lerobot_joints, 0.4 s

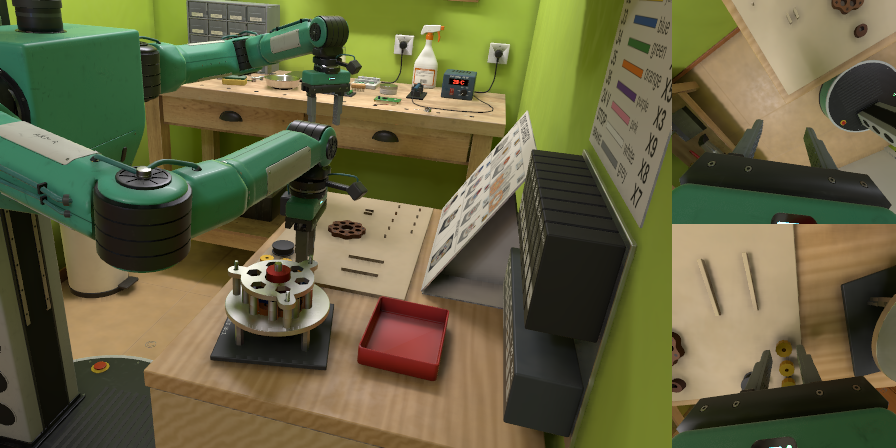R joints 84 21 -88 99 -96 91 -102, 548 -14 43, 0 0 -100, 0 -100 0, 36. L joints 88 77 -71 115 97 -105 -6, 470 429 184, 0 0 -100, -70 -71 0, 60. Torso joints 531. Camera 766 -878 503, -17 90 -41, 98 21 6
{"right_j1.pos": 83.6, "right_j2.pos": 20.9, "right_j3.pos": -87.7, "right_j4.pos": 99.1, "right_j5.pos": -96.0, "right_j6.pos": 90.9, "right_j7.pos": -102.0, "right_grip.pos": 33, "left_j1.pos": 87.8, "left_j2.pos": 77.2, "left_j3.pos": -71.0, "left_j4.pos": 115.3, "left_j5.pos": 96.8, "left_j6.pos": -105.4, "left_j7.pos": -5.9, "left_grip.pos": 55, "t1.pos": 531.1}

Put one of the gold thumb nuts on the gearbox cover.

{"right_j1.pos": 82.6, "right_j2.pos": 20.9, "right_j3.pos": -88.4, "right_j4.pos": 98.9, "right_j5.pos": -97.1, "right_j6.pos": 89.9, "right_j7.pos": -102.2, "right_grip.pos": 33, "left_j1.pos": 87.8, "left_j2.pos": 77.2, "left_j3.pos": -71.0, "left_j4.pos": 115.3, "left_j5.pos": 96.8, "left_j6.pos": -105.4, "left_j7.pos": -5.9, "left_grip.pos": 55, "t1.pos": 531.1}
